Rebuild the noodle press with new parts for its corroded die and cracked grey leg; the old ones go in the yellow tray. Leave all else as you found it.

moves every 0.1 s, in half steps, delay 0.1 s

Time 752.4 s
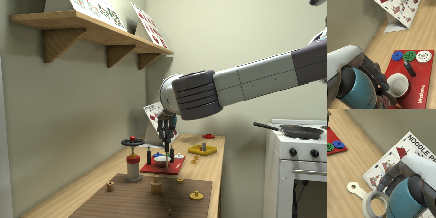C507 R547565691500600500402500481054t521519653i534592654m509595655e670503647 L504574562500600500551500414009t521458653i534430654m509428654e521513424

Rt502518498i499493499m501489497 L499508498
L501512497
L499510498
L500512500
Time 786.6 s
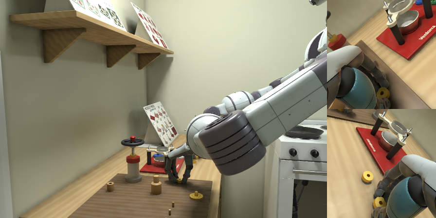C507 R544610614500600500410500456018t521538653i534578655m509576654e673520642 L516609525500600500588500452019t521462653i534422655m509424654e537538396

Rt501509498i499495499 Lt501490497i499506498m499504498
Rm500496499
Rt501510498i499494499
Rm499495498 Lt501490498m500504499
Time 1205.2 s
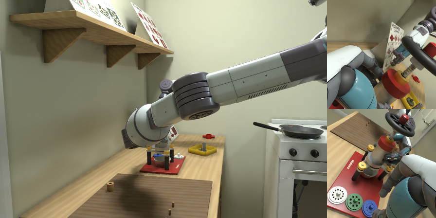C507 R501574626500600500467500406015t522533653i523583655m509554593e611506627 L496578577578534552556500417046t521474653i535408655m509409654e522516440

Li499500500
Lt501502500i499498500m500498500
Lt501508500i500494500m500494500
Lt501510500i500490500m500489501
Lt500509500
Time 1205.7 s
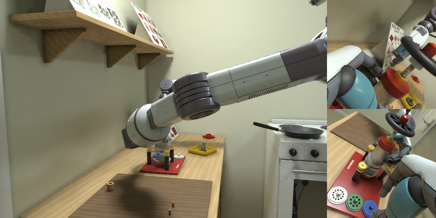C507 R501574626500600500467500406015t522533653i523583655m509554593e611506626 L496578577578534552556500417059t521481653i534402655m509402654e523516440

L498502501t500504500i500497500m500496500
Lm500501500
Lt500501500m500501500
L504500500500492500500
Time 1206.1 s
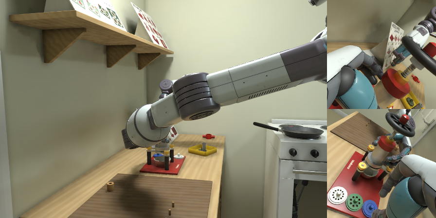C507 R501574626500600500467500406015t522533653i523583655m509554593e611506627 L496578577578534552556500417066t521485653i534399655m509399654e523516440

L507500501500484500500i500499500m500499500
L507502496500474500500
L506500495502466499500
L505500493502462499500
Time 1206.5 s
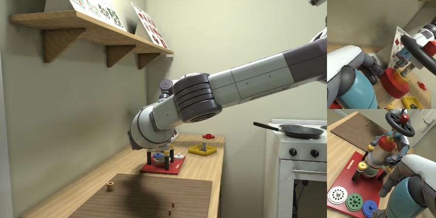C507 R501574626500600500467500406015t522533653i523583655m509554593e611506626 L497578578568534565569500428068t521486653i534398655m509398654e523518429

L506500495501462502500
L507498496500462500500
L507500496500464500500
L507500496500464500500
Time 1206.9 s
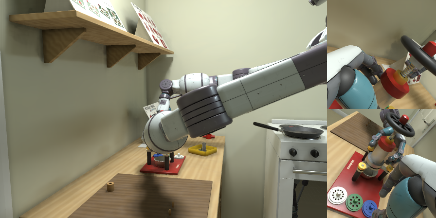C507 R501574626500600500467500406015t522533653i523583655m509554593e611506627 L497578577548534581586500449068t521486653i534398655m509398654e527527417

L508502498500462500500
L510500497502462499500
L510500497503462501500
L508500498501462502500e560594499
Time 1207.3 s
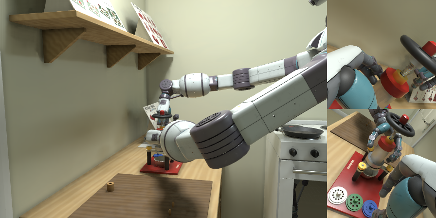C507 R501574626500600500467500406015t522533653i523583655m509554593e611506627 L498578577524535591597500474068t521486653i534398655m509398654e537545411

L507502501500462500500e557586511
L508502503503462501500e558580522
L511504503503462501500e558576531
L509500504503462501500
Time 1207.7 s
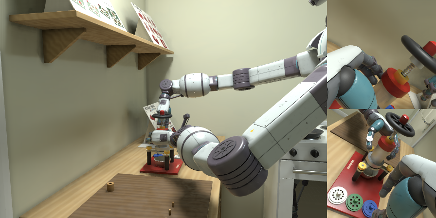C507 R501574626500600500467500406015t522533653i523583655m509554593e611506627 L498578577499535594600500501068t521486653i534398655m509398654e548560414

L509502504502462499500
L510502506500462500500
L510500506501462502500e545548558
L510500506501462502500e543540561
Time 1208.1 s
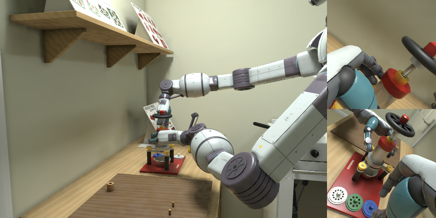C507 R501574626500600500467500406015t522533653i523583655m509554593e611506627 L499578577477535591597500525068t521486653i534398655m509398654e556570421

L510502506500462500500e544536568
L509500509500462500500e543532575
L509502509501460502500e540528578
L507502510501460502500
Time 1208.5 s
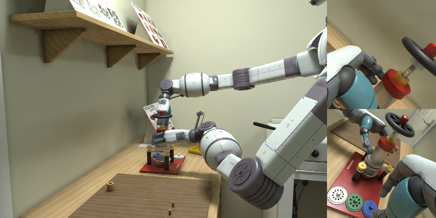C507 R501574626500600500467500406015t522533653i523583655m509554593e611506626 L499578577453535581587500550068t521486653i534398655m509398654e564577434

L505500511500462500500
L505500511500462500500
L508500512500462500500e532502585
L508500512498462501500e528496587
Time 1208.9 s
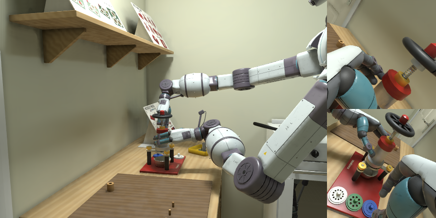C507 R501574626500600500467500406015t522533653i523583655m509554593e611506627 L500578577433534566570499572068t521486653i534398655m509398654e572581450

L505500511498462501500e526490586
L505502511500466500500e511482575
L504500512501472502500e492472563
L502500508498478501500e485472546
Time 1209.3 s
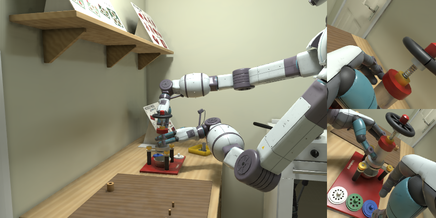C507 R501574626500600500467500406015t522533653i523583655m509554593e611506627 L500578577417534545547500588068t521486653i534398655m509398654e576578468

L501500506500484500500e488478533
L502500504500492500500
L501498502
hold
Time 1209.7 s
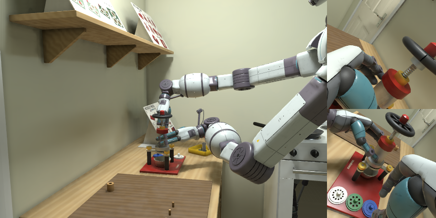C507 R501574626500600500467500406015t522533653i523583655m509554593e611506627 L500578578414534538541500591068t521486653i534398655m509398654e574575473

hold
Lt500498500i500501500m500501500e491494500
L498502501t500495500i500505500m500505500
Lt500495500e488492499
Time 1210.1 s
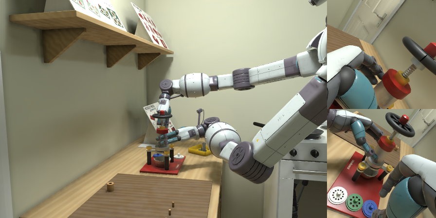C507 R501574626500600500467500406015t522533653i523583655m509554593e611506627 L500578578414534538541500591064t521484653i534399655m509399654e573574472

Lt500495500i500505500m500505500
Lt500496500i500505500m500505500
Lt500496500i500505500m500505500
Lt500497500i500505500m500505500
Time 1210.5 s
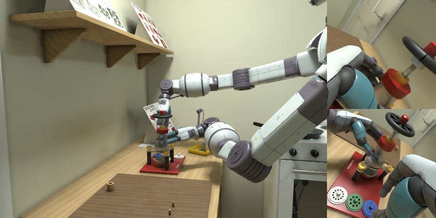C507 R501574626500600500467500406015t522533653i523583655m509554593e611506626 L500578578414534538541500591054t521479653i534405655m509405654e572574472

Lt500497500i500506500m500505500
Lt500497500i500506500m500505500
Lt500496500i500506500m500501500
Lt500495499i499503499m500503499
Lt501481496i498509497m499509497
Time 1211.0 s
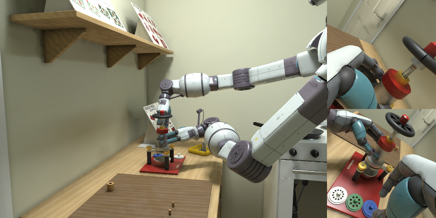C507 R501574626500600500467500406015t522533653i523583655m509554593e611506626 L500578578414534538541500591043t521475653i533411654m509411654e572574472

Lt503469492i498515496m499515495
Lt503466491i498517496m499516495
L500500500500508500500t503466491i498518496m499517495e484498481
L499500498500518500500e485506463
L495500496500528500500i498519496
L495500494502534499500
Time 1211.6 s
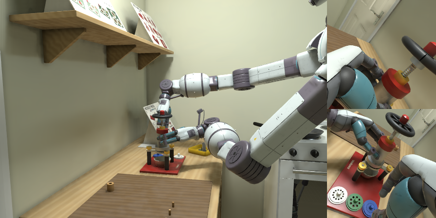C507 R501574626500600500467500406015t522533653i523583655m509554593e611506627 L500578578417534543546500589042t521474653i533411655m508411654e570574469

L495502494502536499500
L495502494500538500500
L494502496500538500500e464492417
L494500496500538500500e461486419
